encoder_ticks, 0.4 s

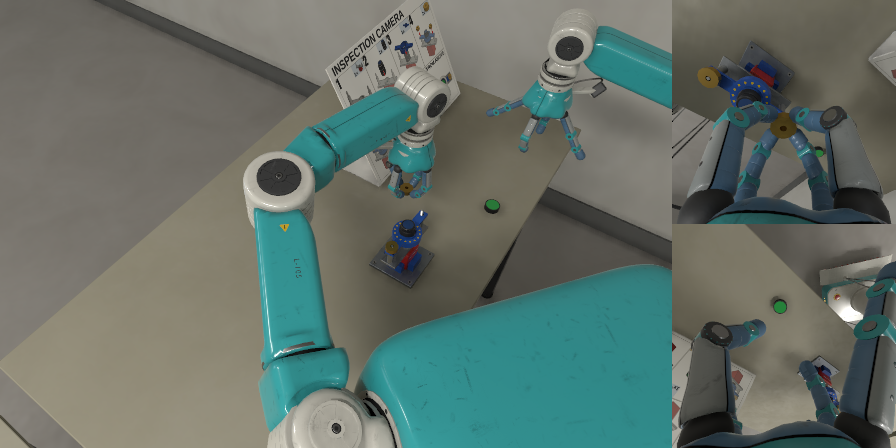R joints 86 61 -60 91 98 -102 -74, 498 -276 220, 0 0 -100, -55 84 0, 50, tips 0 -32 123, 93 0 111, 0 32 123, -95 0 110. L joints 101 20 -74 68 -81 92 97, 486 -15 174, -1 0 -100, 89 46 -1, 19, tips 0 16 123, 17 0 123, 0 -16 123, -16 0 122. Torso joints 407. Camera -109 305 897, 60 -18 -78, -29 -96 0
3023,2747,1361,3084,3160,883,1206,50,0,-32,123,93,0,111,0,32,123,-95,0,110,3192,2274,1204,2827,1125,3099,3149,19,0,16,123,17,0,123,0,-16,123,-16,0,122,407

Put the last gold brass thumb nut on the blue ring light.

3023,2747,1361,3084,3160,883,1206,50,0,-31,123,96,0,109,0,32,123,-97,0,108,3191,2220,1190,2807,1112,3072,3221,5,0,9,120,5,0,118,0,-4,118,-5,0,118,407
